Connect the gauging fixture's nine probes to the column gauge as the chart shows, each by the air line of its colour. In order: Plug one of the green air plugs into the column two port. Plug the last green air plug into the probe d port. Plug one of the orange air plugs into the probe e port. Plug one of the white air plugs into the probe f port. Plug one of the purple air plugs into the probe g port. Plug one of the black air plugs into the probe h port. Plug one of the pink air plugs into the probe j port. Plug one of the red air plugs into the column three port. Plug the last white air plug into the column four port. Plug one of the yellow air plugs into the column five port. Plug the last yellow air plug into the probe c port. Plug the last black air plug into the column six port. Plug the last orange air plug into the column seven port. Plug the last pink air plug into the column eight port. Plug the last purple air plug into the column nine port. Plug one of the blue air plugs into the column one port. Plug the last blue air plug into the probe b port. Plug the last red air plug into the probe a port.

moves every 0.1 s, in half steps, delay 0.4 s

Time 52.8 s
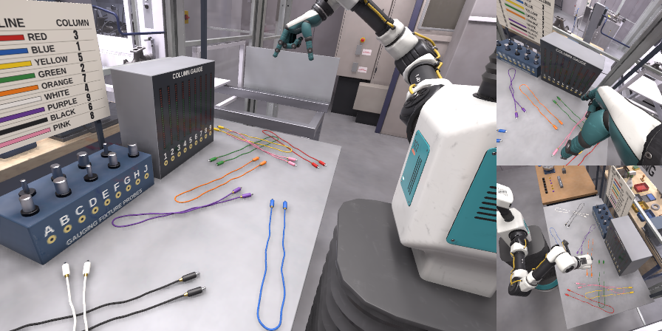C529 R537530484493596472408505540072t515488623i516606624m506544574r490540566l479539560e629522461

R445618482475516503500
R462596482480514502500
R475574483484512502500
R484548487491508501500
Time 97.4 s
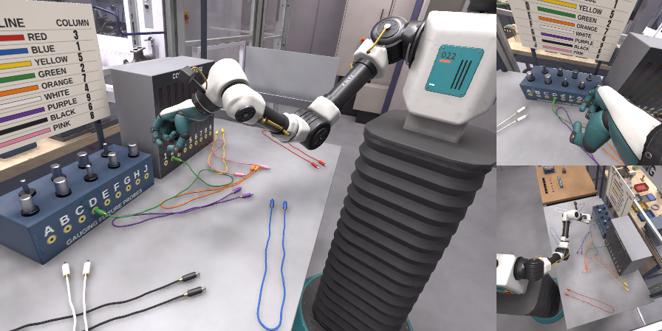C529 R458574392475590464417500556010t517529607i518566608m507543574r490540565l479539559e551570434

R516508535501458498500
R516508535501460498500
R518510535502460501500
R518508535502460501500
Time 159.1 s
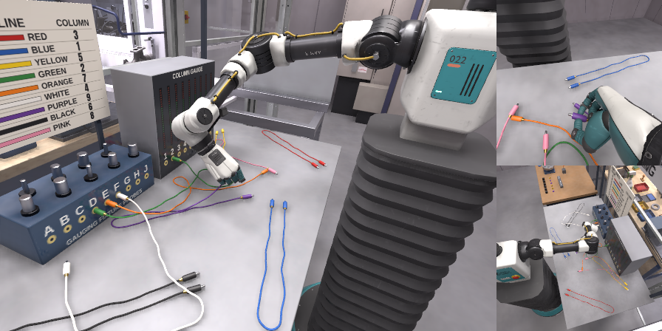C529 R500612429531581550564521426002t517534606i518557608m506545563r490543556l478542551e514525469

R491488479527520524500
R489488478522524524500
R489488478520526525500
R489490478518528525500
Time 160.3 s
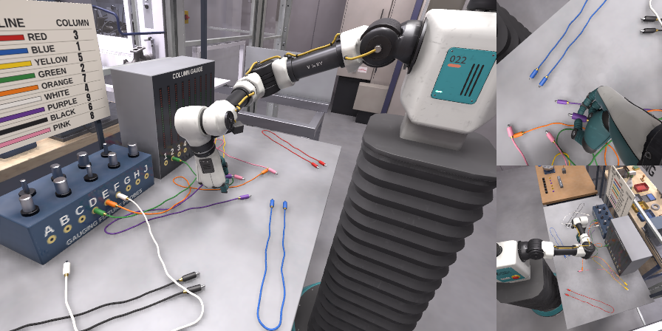C529 R493607419529562573508574434002t517534606i518557608m506545562r490543556l478542551e518543465

R488490476505534524500
R488490476505534524500
R488490476503534525500
R488490476502534522500
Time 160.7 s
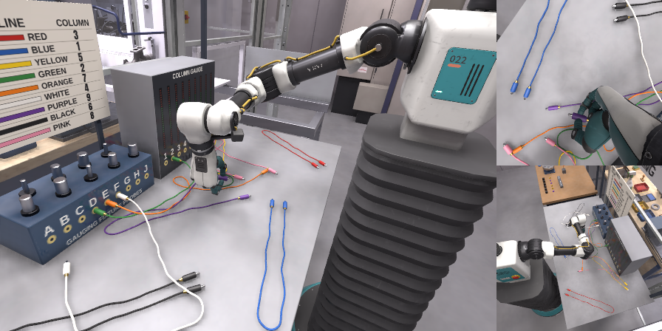C529 R491606414535563570481577439002t517534606i518557608m506545562r490543556l478542551e519547463

R488490478502534522500
R488490476501534524500
R490492477499534523500
R490490477497534523500
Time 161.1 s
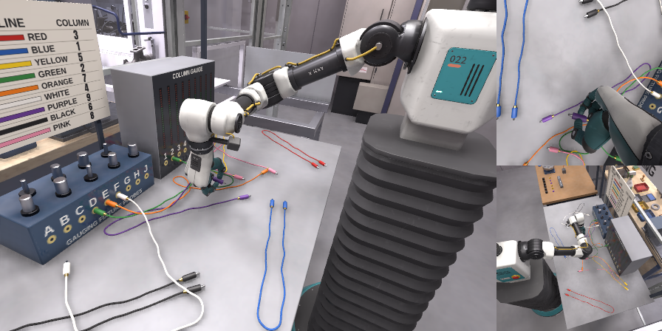C529 R488604409540567563455574449002t517534606i518557608m506545563r490543556l478542551e521551461

R489492478498534521500
R488492476496534520500
R490492477495536522500
R489492478495536522500
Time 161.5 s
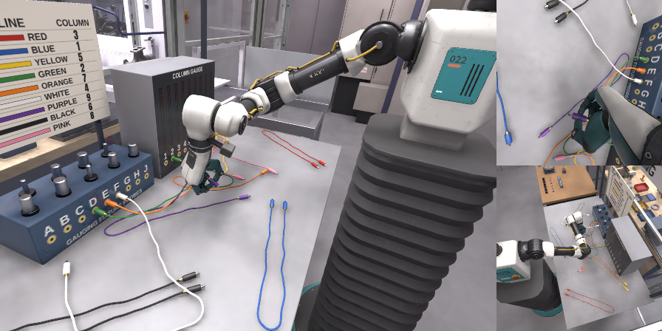C529 R486603404543574553434565462002t517534606i518557608m506545563r490543556l478542551e522555458

R491492479493536521500
R489490478494536519500
R491492479492536518500
R491492479492536518500
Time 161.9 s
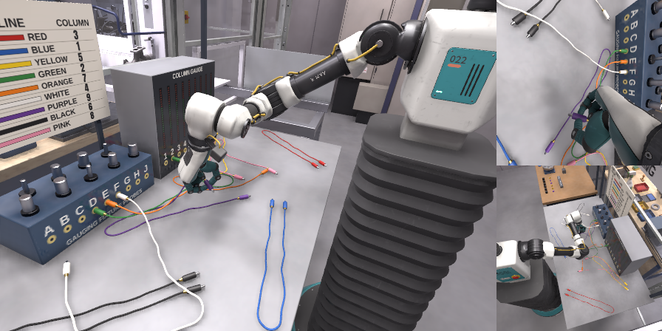C529 R483603399543581540418553479002t517534606i518557608m506545563r490543556l478542551e523558455

R491492479492536520500
R491492479490536520500
R493494480491536518500
R493494480491536518500
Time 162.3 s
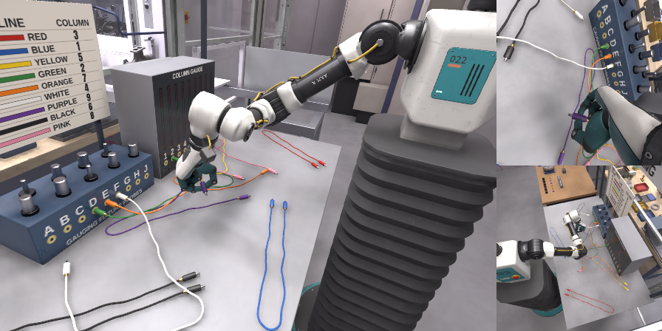C529 R481602395540588526409542498002t517534606i518557608m506545563r490543556l478542551e525562452

R493494480489536517500
R492494482489536517500
R492492484489536517500
R494494482489536517500
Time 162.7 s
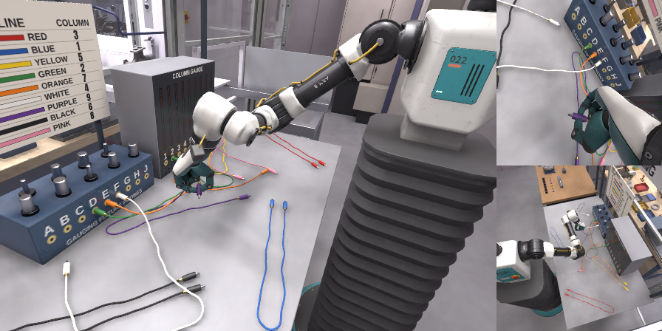C529 R479601390533594511407530519002t517534606i518557608m506545563r490543556l478542551e528566449

R494494482487536516500
R496494483488536514500
R493494484488536514500
R495494485487536516500
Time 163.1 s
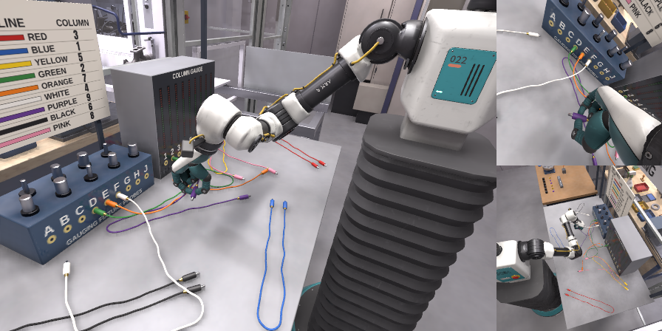C529 R476600386522597496411522540002t517534606i518557608m506545562r490543556l478542551e531570444

R495494485487536516500
R497494486487536516500
R496496488485534515500
R496496488484534517500
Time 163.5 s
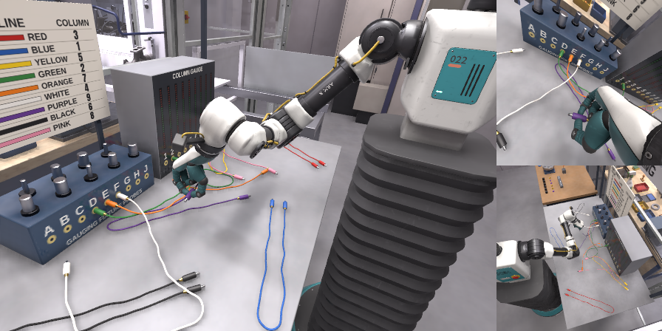C529 R474600383510598483421518559002t517534606i518557608m506545563r490543556l478542551e533573440

R496496488484534517500
R496494488484536517500
R498494488484536517500
R498496488487536516500
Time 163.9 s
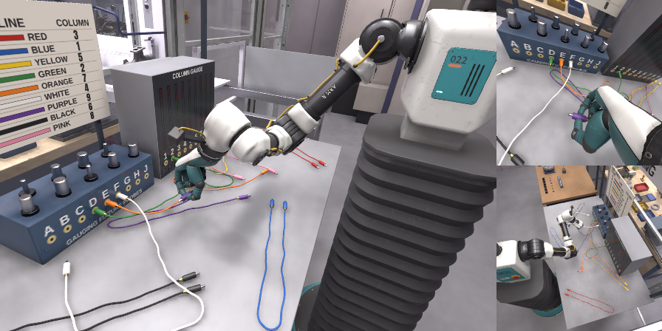C529 R472599380494596473435517575002t517534606i518557608m506545562r490543556l478542551e537576435

R498496488488536514500
R496496488488538513500
R496494488490538513500
R495494485491538511500
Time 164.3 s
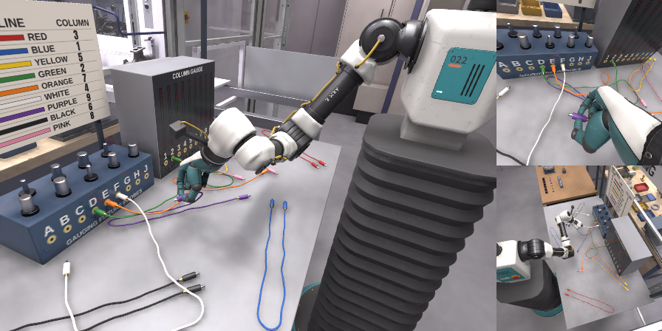C529 R471599377476591467453519586002t517534606i518557608m506545562r490543556l478542551e540578431

R496494483494532508500
R495494485496526505500
R497494490
hold
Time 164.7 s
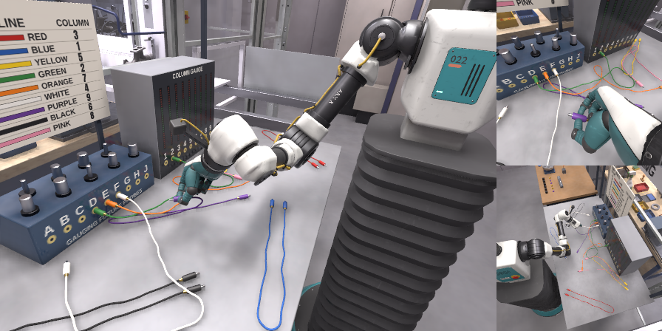C529 R469598375459586469475522594002t517534606i518557608m506545563r490543556l478542551e543580424

hold
R504496502500500500500
hold
hold
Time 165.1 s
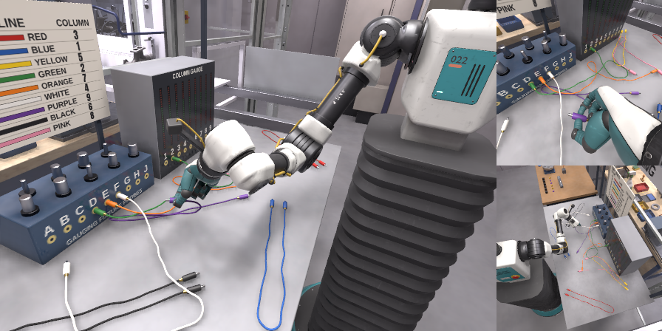C529 R467598372452584473488524596002t517534606i518557608m506545563r490543556l478542551e544579416

B504502495
B511505487
B519509479
B527512471
B533515464
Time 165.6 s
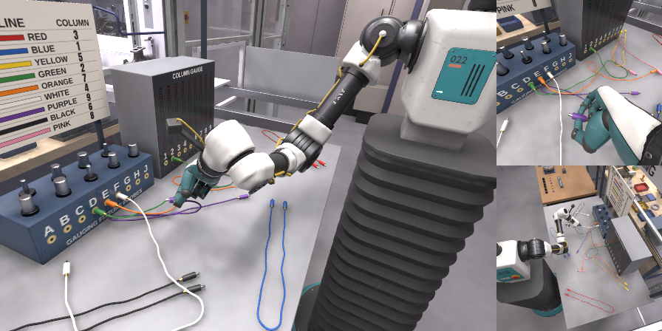C529 R467598373453584473488524596002t517534606i518557608m506545562r490543556l478542551e544579416

B538517458
B543519452
B548520448
B550521446
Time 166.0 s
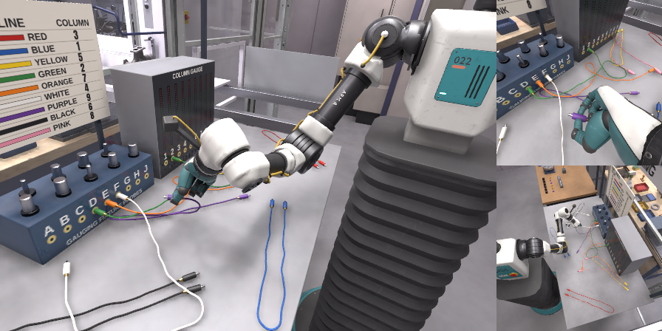C529 R465598375451584476494524597002t517534606i518557608m506545562r490543556l478542551e544579413

B550521444
B549521445
B548520447
B545519450
